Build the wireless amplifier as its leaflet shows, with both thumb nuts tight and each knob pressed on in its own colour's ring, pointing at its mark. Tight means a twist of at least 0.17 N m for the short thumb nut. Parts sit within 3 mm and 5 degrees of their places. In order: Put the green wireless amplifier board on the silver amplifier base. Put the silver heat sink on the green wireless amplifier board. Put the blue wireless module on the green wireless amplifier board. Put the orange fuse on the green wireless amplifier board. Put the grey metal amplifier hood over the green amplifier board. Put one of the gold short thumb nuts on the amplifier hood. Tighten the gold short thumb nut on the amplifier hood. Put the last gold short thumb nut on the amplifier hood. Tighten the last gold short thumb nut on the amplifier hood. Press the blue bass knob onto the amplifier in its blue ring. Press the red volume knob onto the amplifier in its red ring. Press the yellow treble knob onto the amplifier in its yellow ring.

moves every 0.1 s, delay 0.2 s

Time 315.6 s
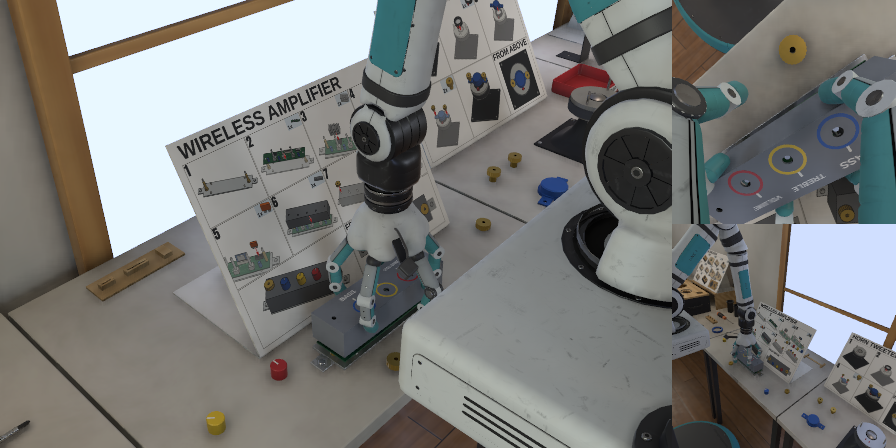C535 R517662436505600498429505570104t500441647i556480647m535549647r465549647l444480647e531501417

R501500499i489522496l511522496e507504492
Rm492473495
Rr509473495l511523496e503502497
Ri490523496
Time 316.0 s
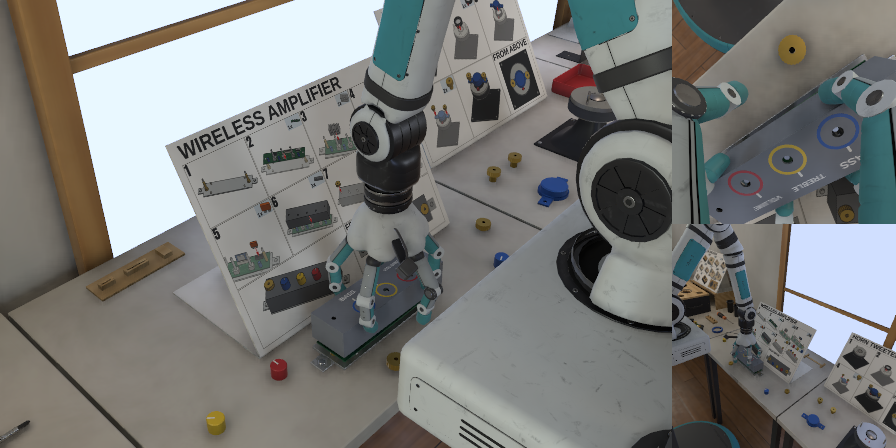C535 R517662435505600498429505570104t500441647i556480647m535549647r465549647l444480647e535503412

Rm492472495
Rm491472495r509472495l511524496
hold
Ri490524496
Rm491471494r509471495
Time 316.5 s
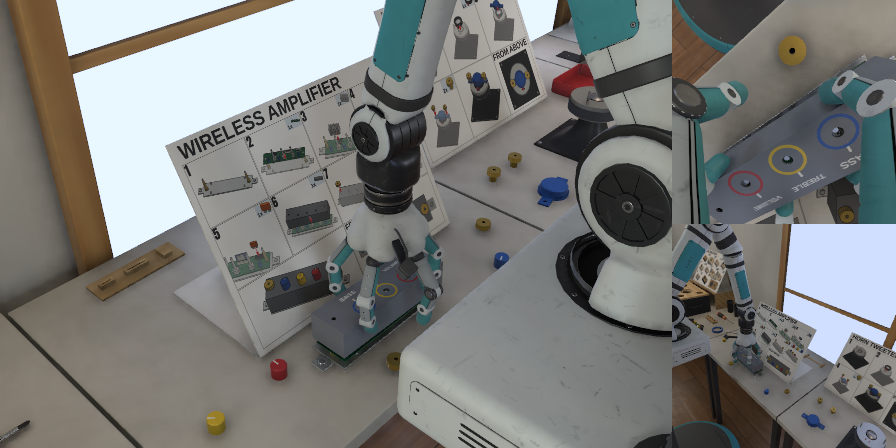C535 R517662435505600498429505570104t500441647i556480647m535549647r465549647l444480647e536503411

R501499500501499502500l511525496
R501499500502499503500
R501499500502499502500i490525495m491470494r510470494l511525495
R501499500501499502500
Rl511526495
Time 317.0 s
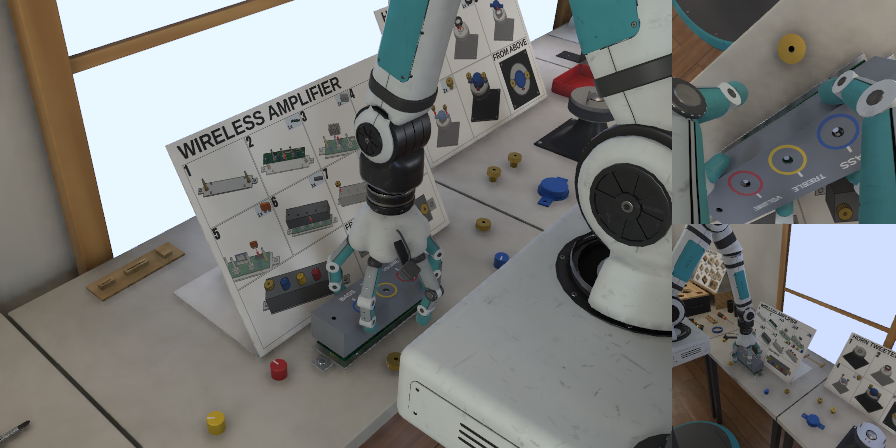C535 R517662436502600499428502570104t500441647i556480647m535549647r465549647l444480647e536503411

R502500500
Ri490526496m490469494r510469494
R501501500m490469493
R501501499l510527495
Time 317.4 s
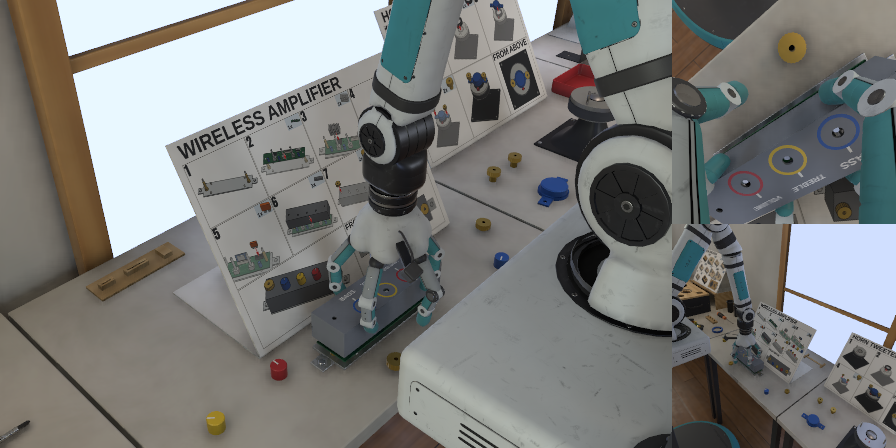C535 R517662436501600500428501569104t500441647i556480646m535549647r465549647l444481646e537503411

R501501499m490468493r511468493
R501501500i490527495
R501502500
R501502500m490467493r511467493l511528495
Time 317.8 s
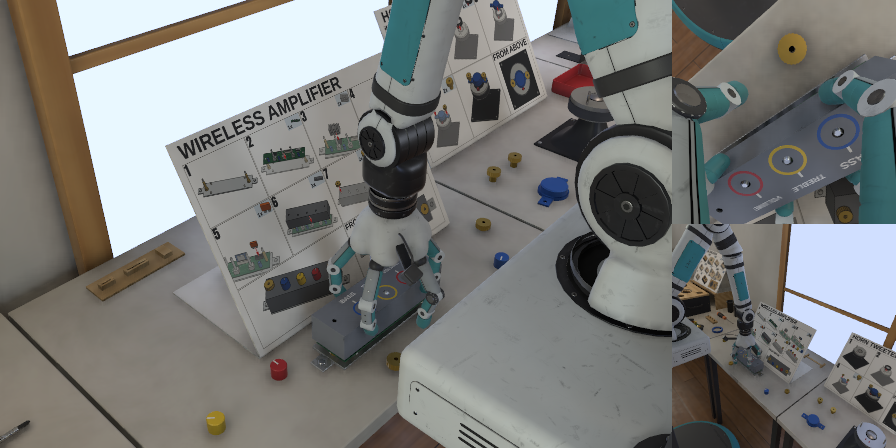C535 R517663436501600500428501569104t500441647i556480646m535549646r465549646l444481646e536503412

R501502500i490528496
R501502500m489467492
R501502500i490528495
R501501500i490529495m489466492r511466492l510529495
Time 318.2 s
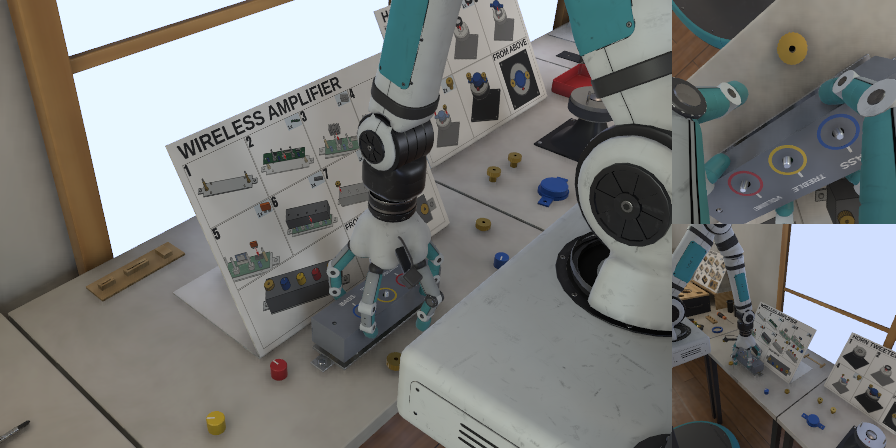C535 R517665436501600500428501569104t500441647i556480646m535549646r465549646l444481646e535504413

R501502500
R501502499
R501502499
R501502500i490530495m489465492r512465492l511530495
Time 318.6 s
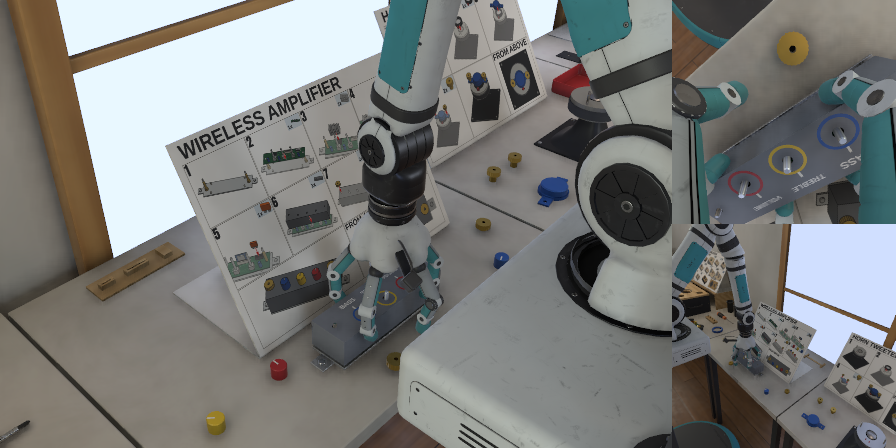C535 R517666436501600500428501569103t500441647i556480647m535549646r465549646l444481646e534505414

R501501500
hold
Ri490530494m488465491
Ri490531494m488464491r512464491l510531494
hold
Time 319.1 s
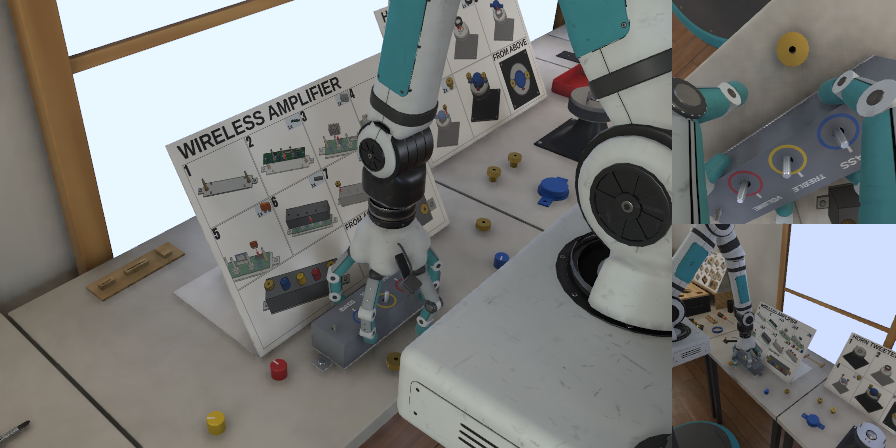C535 R517667436501600500428501569103t500441647i556481647m535549646r465549646l444481647e534506415

Rt500497500i493530495m490466492r510466493l507530495
Rt500495500i496530495m492468493r508468494l504530495
Ri497530495m492468493l503530495
Ri498530496m493469494r508469495l502530496
Ri499530496r507469495l501530496
Ri500529496m494470495r507470495
Ri501529495r506470495l500529496
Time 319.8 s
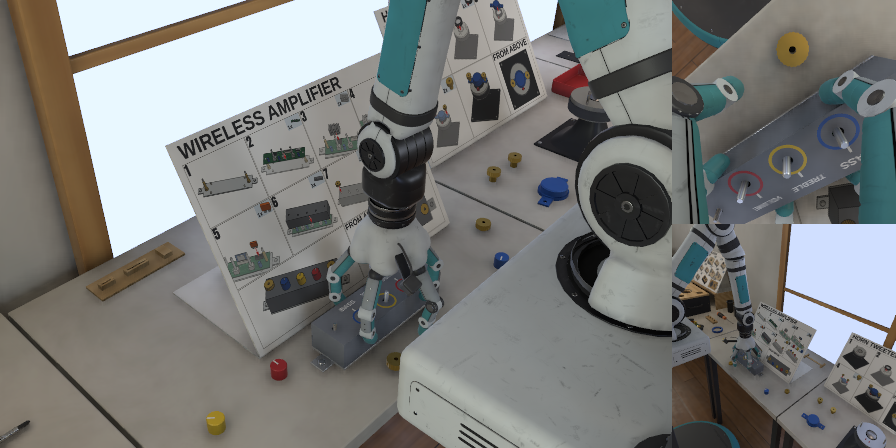C535 R517667436501600500428501569107t500436647i556481647m535549647r465549647l444481647e534506415

Ri502529495m495470495l499529495
Ri503529495m495471495r505471495l498529495
Rr505471496l497529496
Ri504529496m496472496r504472496l496529496
R501500500i505529496l495529496
Ri506529496m497472496
Ri507528496m497473496r503473497l494528496
Rm498473496l493528496
Ri508528495r502473496l492528495
Ri509528495m498474496r502474496
Ri510527495m499474496l491527495
Rm499474497r501474497l490527496
Ri511527496r501474497l489527496
Ri512527496m500475497r500474497l489526496
Ri513526496r500475497l488526496
Ri514526495l487525496
Rm501476497r499475497
Rt500499500i516525495r498476497l485525495
Rt500495500i520524495m504480498r496479498l481523495
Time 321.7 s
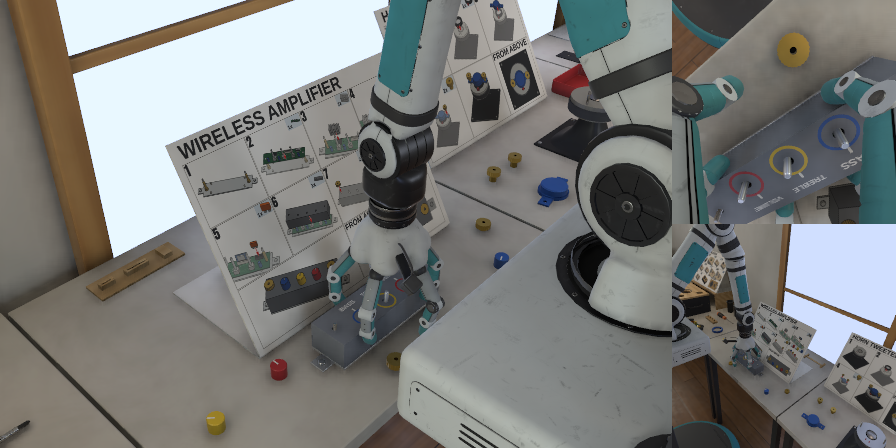C535 R517667435501600500428501569109t500436647i557481647m536550647r464550647l443482647e534506415

Rt500494500i523523495m506482499r494481499l478522495
Ri523522494m507482499r493482499l478521495
Ri519521494m507483499r493482499l482519495
Ri517520494m508483499r492483499l485520495
Rm508484500r491483500l486519495
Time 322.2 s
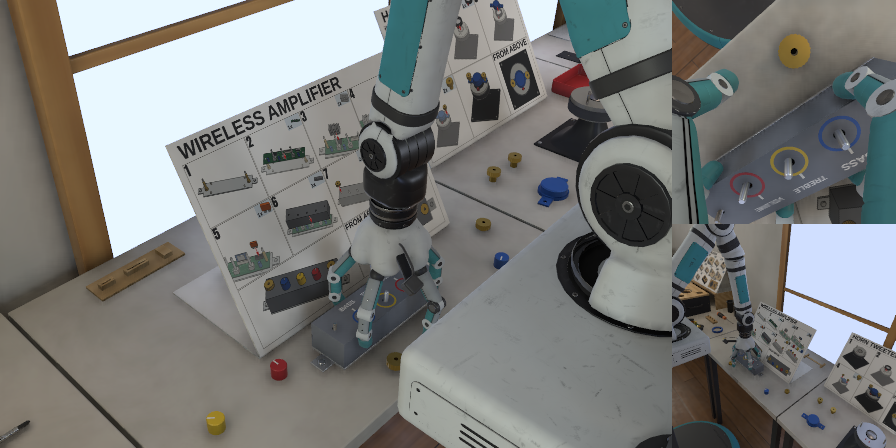C535 R517667435501600500427501569115t500431647i567483647m537552647r463552647l432483647e534506415

Ri514520495m509485500r491484500
Ri512520495m509485499r491484499l488519495
Ri511519495m508485499r493484499l489518495
Rt500498500i512517495m509488499r491487499l488516495
R499500502t500495500i515515496m511491500r489490500l485513496
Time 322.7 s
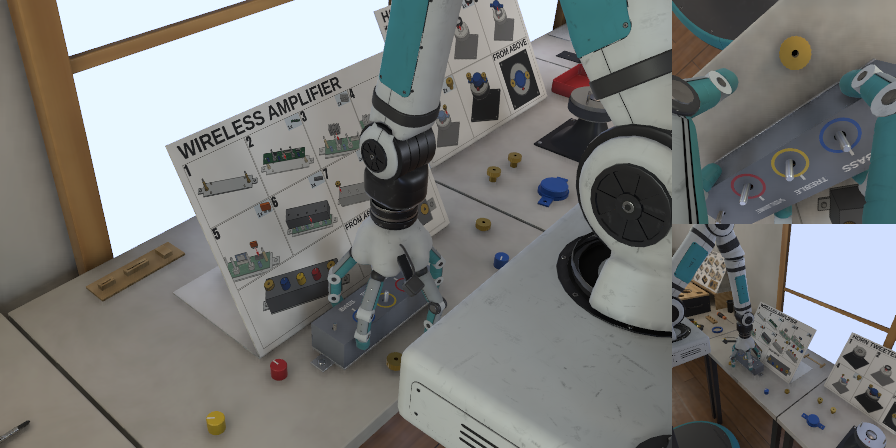C535 R518667435501600500427501569120t500430647i571484646m540553647r460554647l429484646e534506415

R500500501t500497500i512515496m508490499r491489499l488513496
Rt500496500i512512497m508493500r491492500l488511497
R500500501t500498500i508511497m507492499r493491499l493510497
R501500501t500495500i511509497m509495500r491495500l490508498
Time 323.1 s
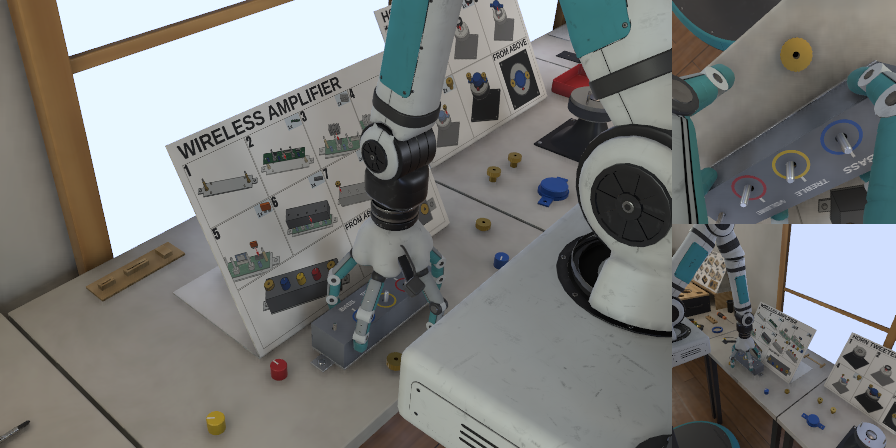C535 R518667435501600500427501569128t500427647i576485646m547555647r454555647l423485646e534506415

R501499500t500498500i507509497m506494499r494493499l494508498
R501499500t500496500i509506498m506498500r494497500l492505499
R501499500t500494500i510503498m506502500r494501500l491502499
Rt500491500i513501498m507506500r492505500l488499498
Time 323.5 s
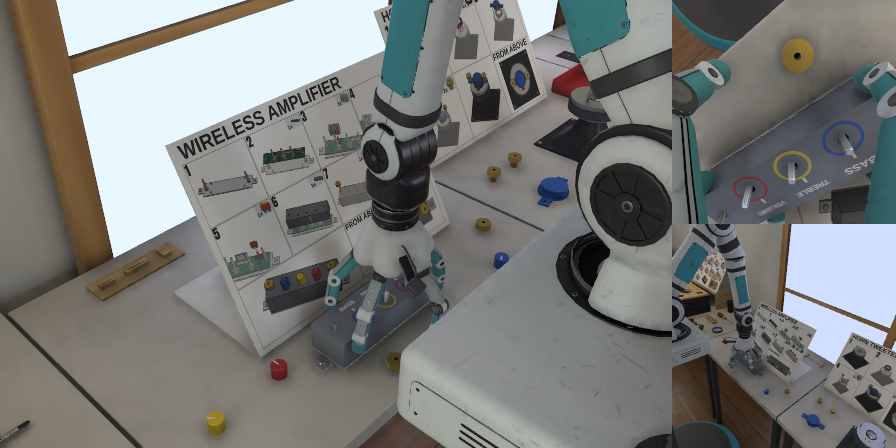C535 R518667435501600500427501569138t500423647i581486645m552556647r448557647l419486645e534506415

Rt500493501i513498498m507510500r493510500l489497498
Rt500493500i508496499m500511500r498511500l493495499
Ri503496500m495508500r504508500l501494502
Ri496495502m492505500r508505500l508493503
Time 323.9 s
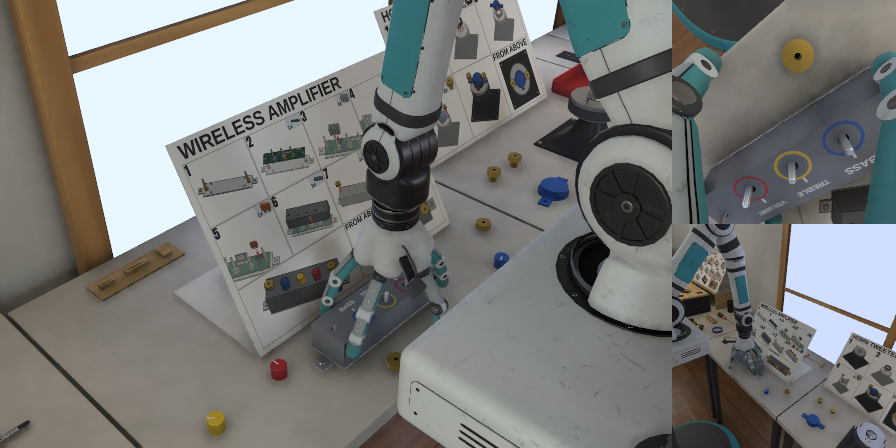C535 R518667435501600500427501569158t500413647i596484643m561566646r439565647l405484643e534506415

R503499498i491494503l509494503
R504499497i490494503l507494502
Ri493494502r501501500
R502500499
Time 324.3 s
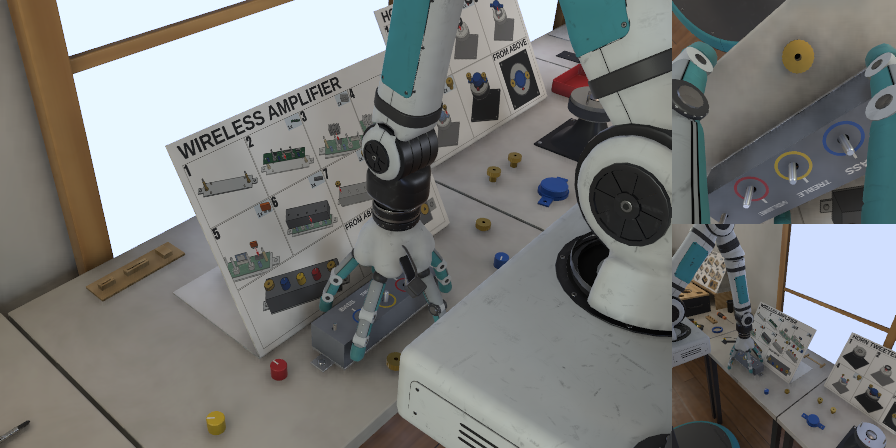C535 R518667435501600500428501569158t500410647i593478645m554572647r446571647l411476646e534506415

hold
Ri499499500
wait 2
R501496500
R501491500
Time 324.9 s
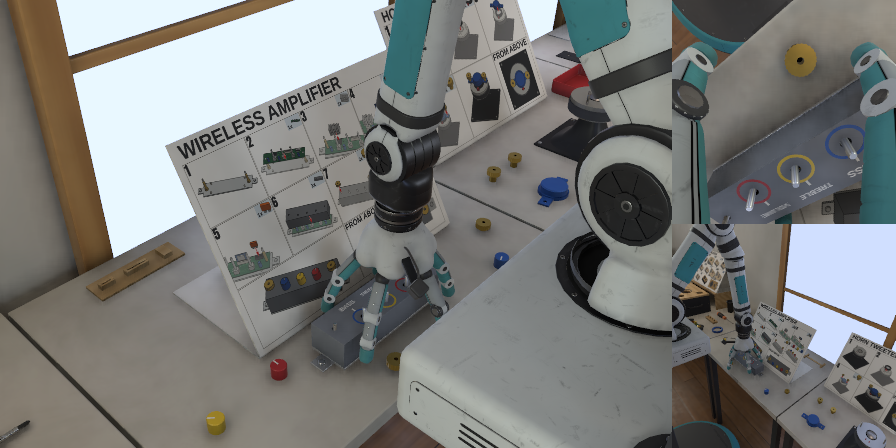C535 R519667434501600500428501569158t500410647i586472647m553572646r447572647l414472647e534506415

R501487499
R501484499t500501500r501500500l501500500
R499481499
R497481498t500502500i498501500m498499500r501499500l502500500
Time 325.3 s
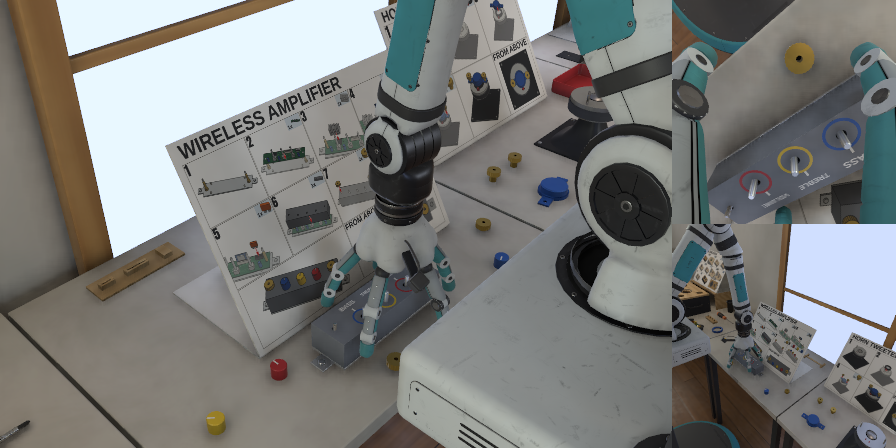C535 R519664434501600500428501569158t500410647i586472647m553572646r447572647l414472647e536503412

R491484496t500505500i495502500m496496500r503496500l504501500
R486489493t500508500i492503500m495493500r505494500l507502500
R482491492t500510500i491503500m494492500r506492500l509503500
R481493492500499501500t500509500i491503500m494492500r506492500l510503500
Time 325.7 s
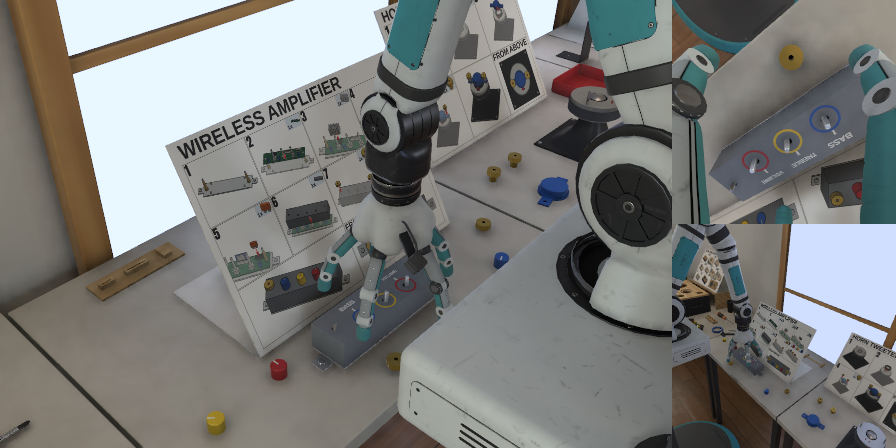C535 R517656433501600500428501569158t500413647i583473647m551571647r449571647l417473647e540499405

R483494492t500507500i490503500m494492500r506492500l510503500
R486494494499500501500t500506500i490503500m494491500r506492500l509503500
R489495496t500505500i490503500m493491500r506492500l509503500
R493497497t500506500i490503500m493491500r506491500l509503500
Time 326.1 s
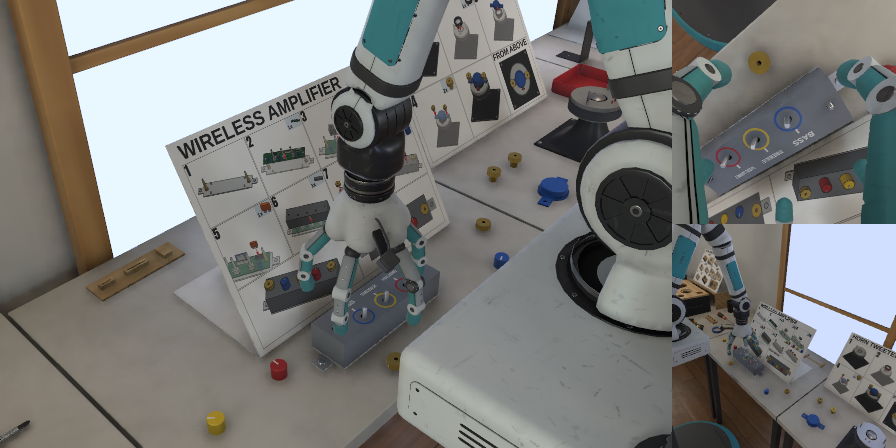C535 R508653429501600500427500568134t500425647i571477647m544561647r456561647l429477647e539498401

Rt500507500i490503500m494492500r506491500l510503500
Rt500508500i496501500m498496500r502497500l508503500
R501499500t500508500i496501500m498497500r502497500l503501500
Rt500501500i499500500r500499500
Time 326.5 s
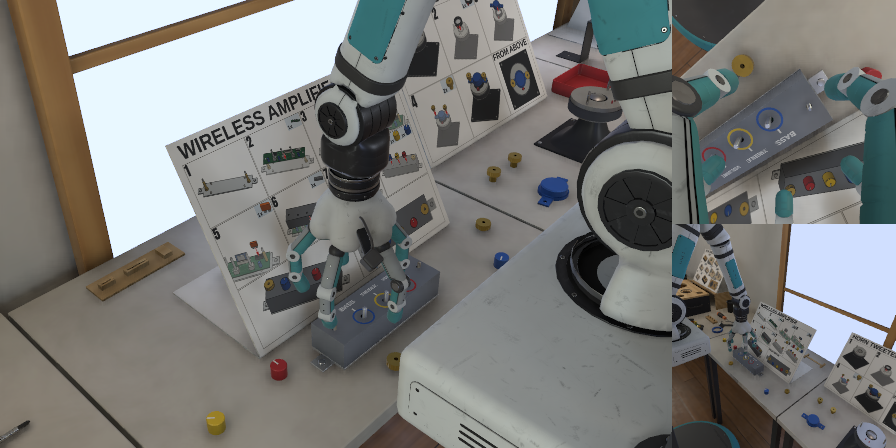C535 R505652428500600499427501569112t500432647i559481647m536550647r463551647l440480647e538497399

Rt500504500i487504499m492489499r508489499l511504499
Rt500499500i499501500m500499500r501499500l501501500 B494500500
Rt500503500i501500500 B480500500
Rt500503499r497504500l496499500 B465500500
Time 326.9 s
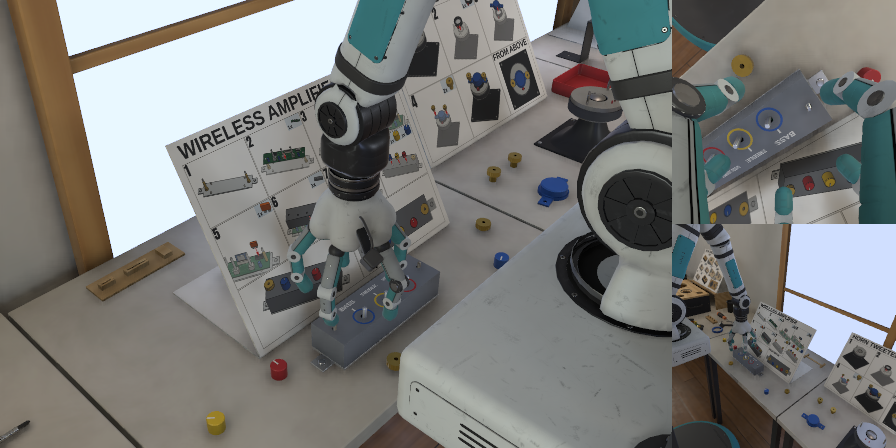C535 R505652428500600499427501569101t500438647i554482647m533545647r466547647l445482647e538497399

B455500500
B455500500
Rm500501500 B464500500
B480500500
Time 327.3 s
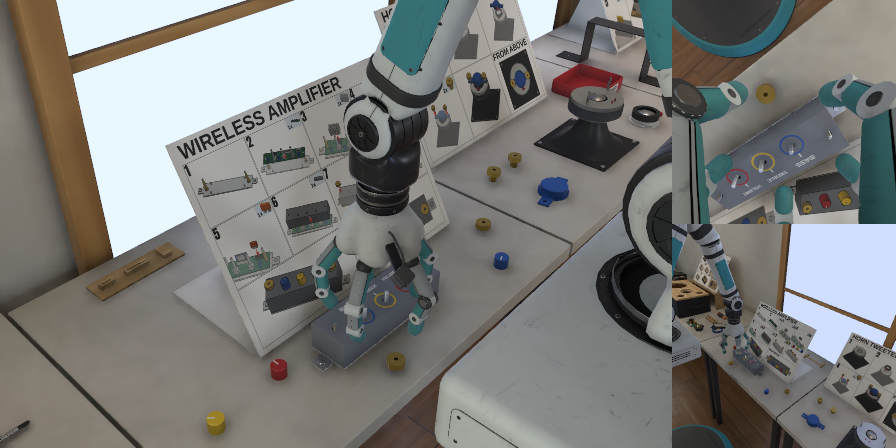C535 R515652418500600499427501569100t500442646i555482647m534546647r466547647l445483647e549497390

hold
hold
hold
R502499499
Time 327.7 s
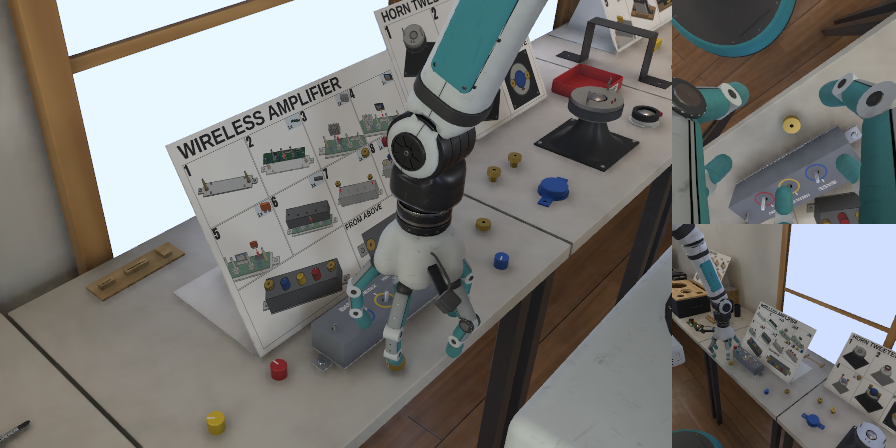C535 R523652411500600500427500569100t500442646i555482647m534547647r466547647l445482647e556498383

hold
hold
hold
hold
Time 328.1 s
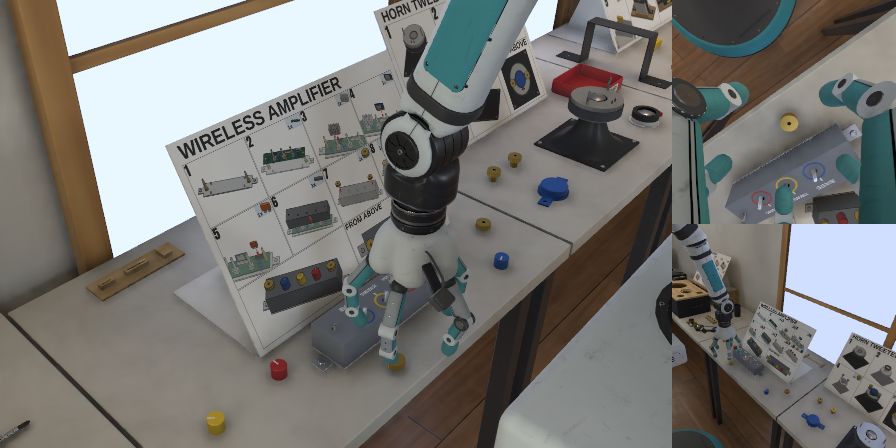C535 R522652412500600499427501569100t500442646i555482647m534547647r466547647l445482647e555497383

R501502500t500502501i498501500m499498500r501498500l502500500
R500506499t500506500i491503499m495493499r505493499l509502499
R499511498t500503500i497501500m498498500r502498500l503501500
R499514497t500505499i494502499m496495499r504495499l506502499
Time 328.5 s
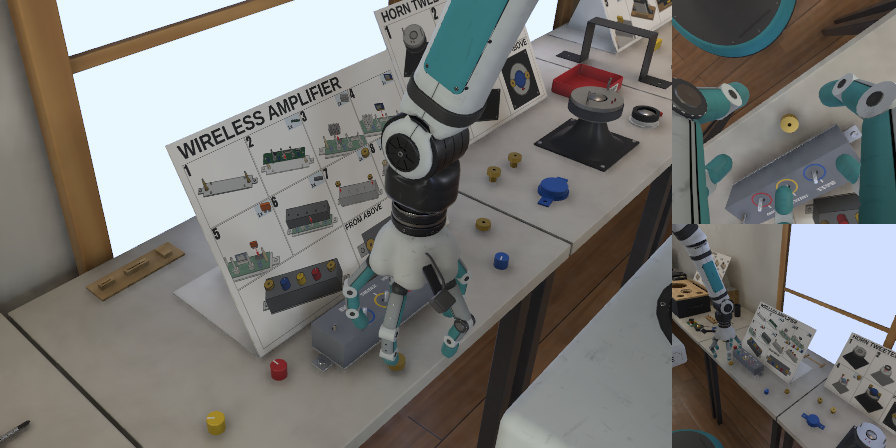C535 R522652412500600499427501569100t500442646i555482647m534547647r466547647l445482647e555498384

R499517497t500513498i484505497m490486497r511486497l517506497
R499520497t500503500i498501500m498498500r502498500l503501500
R499521498t500503500i496501500m498497500r502497500l504501500
R500520498t500496501i506498501m504505501r496505501l493498501
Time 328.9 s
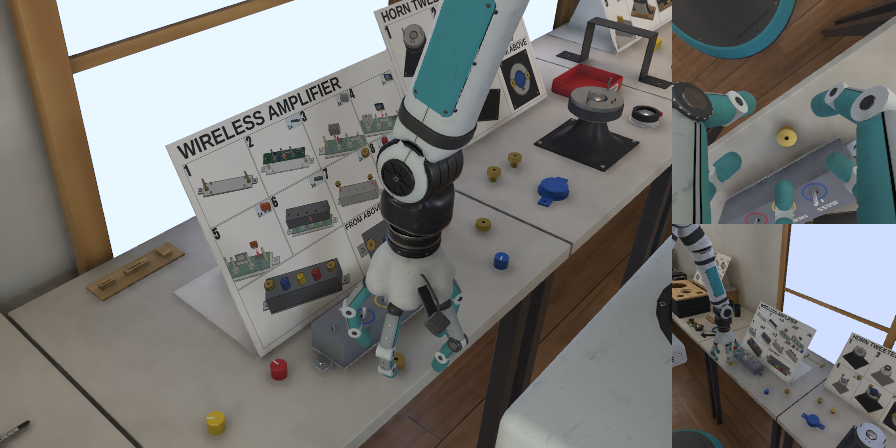C535 R521659411500600499427501569082t500450646i546485646m528539646r471539646l454485646e550501387

R501518498m503503501
R501515499i504499501r498503501
R501511500
R501507501
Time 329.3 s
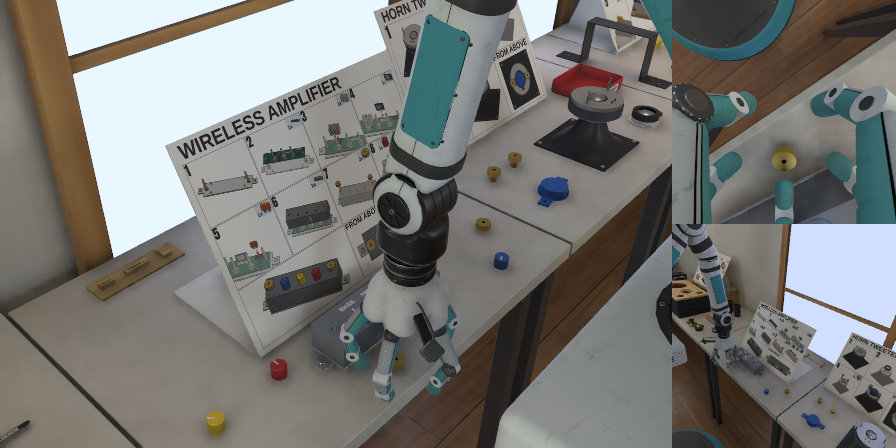C535 R520668410500600499427501569081t500451646i546485646m528539646r472539646l454485646e542507393

R501503500
hold
hold
R502500500
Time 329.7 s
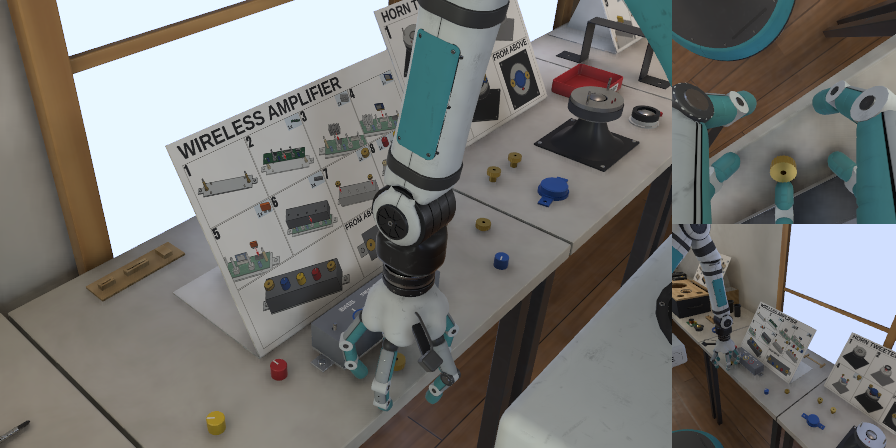C535 R520672410500600499427501569083t500450646i548485647m529540647r471541647l453485646e539510395

Rt500501500i498500500m499499500r501498500l501500500
R501500501i499500500r501499500
R501500502t500506499i490503498m494492498r506492498l509503499
R501500502t500501500i498501500m499499500r501499500l501500500
R501500502t500503500i497501500m498498500r502497500l502501500
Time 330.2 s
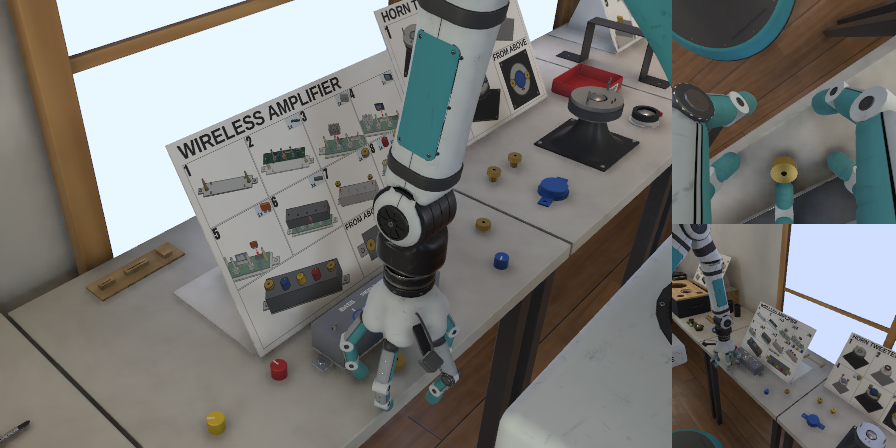C535 R520672410500600499427501569082t500451646i547485647m529540647r471540647l453485646e539511395

R501499502t500505501i497501501m498497501r502497501l503501501
R500499503t500509500i494502500m496495500r503495500l506502500
R500499503t500510500i491503500m495493500r505493500l508503500
R501500503t500511500i490503500m494492500r506492500l510503500
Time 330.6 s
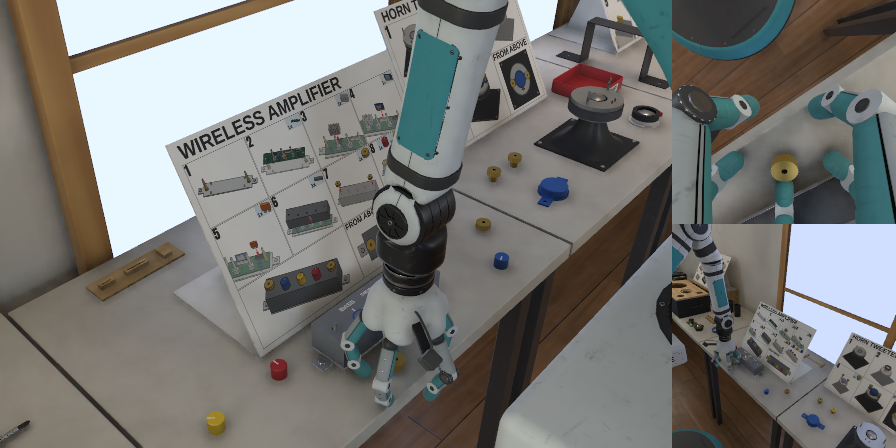C535 R520672411500600499427501569074t500454646i543486646m526536646r474537646l456486646e539511396

R501499503t500510500i489503500m494491500r507491500l511503500
R501499503t500504500i495502500m494492500r506492500l510503500
R500499503t500504500i495502500m497496500r503495500l506502500
Rt500504500i495502500m497496500r503495500l504502500
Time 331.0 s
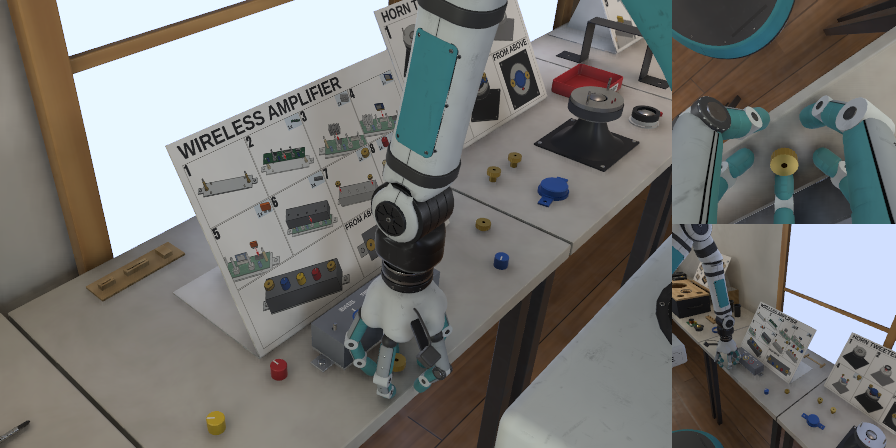C535 R520672412500600499427501569053t500467646i533489647m521528647r479529647l466489646e540511396

R501499502t500505500m497496500r503495500l504501500
Rt500505500i495502500m497496500r503495500l504501500
Rt500502500i497501499m498498499r502498499
R501500500t500508497i488504495m493491495r507490494l511504495
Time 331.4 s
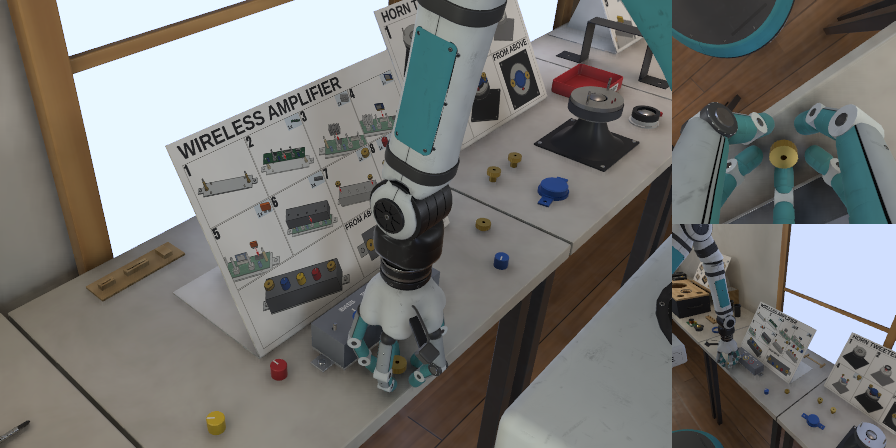C535 R520672413500600499427501569037t500474646i526492647m516521647r484521647l474492646e540511397

Rt500514493i479506489m488483489r513482488l520507489
Rt500516491i477507487m486481487r514481486l522507487
Rt500510495i485505491m491488492r510487492l515505492
Rt500513493i482507488m490486490r511485489l518505489
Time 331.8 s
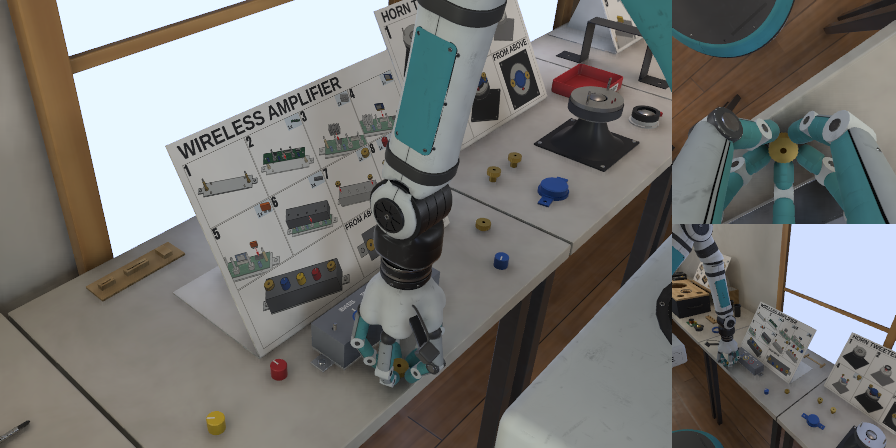C535 R520672413500600499427501569023t500480645i518494644m511516644r489515644l481494644e540511397

R501498500i481508487m490485489r512484488l519505488
R501497500t500513492
R501497500m490484489
R501496500
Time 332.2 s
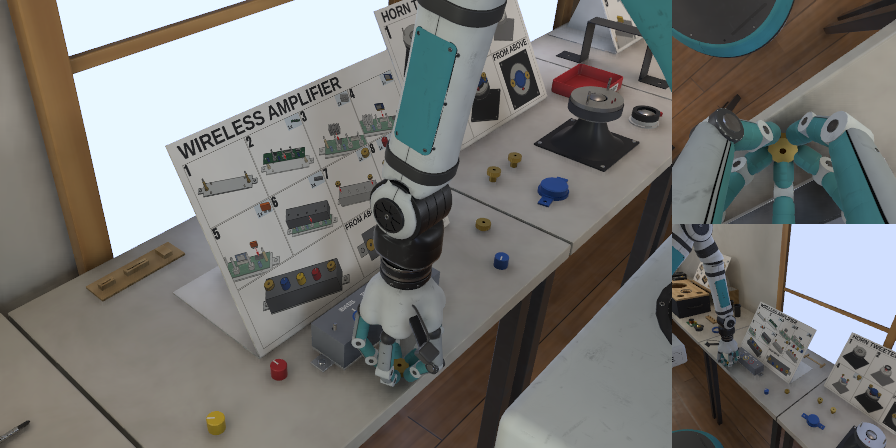C535 R520672413500600499427501569018t500481644i517494644m509514643r490513644l483495644e540511397

R502494500
R502491500
R501489500
R501486500
